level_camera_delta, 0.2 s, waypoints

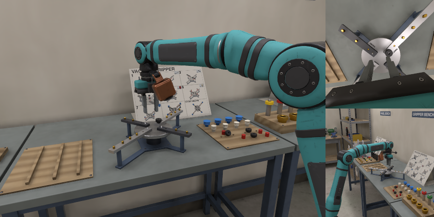R -55 275 853, 1 100 -3, 93 0 37, 36. Camera 412, -1 30 95, 100 2 0

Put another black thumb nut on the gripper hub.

R554498500491533498500
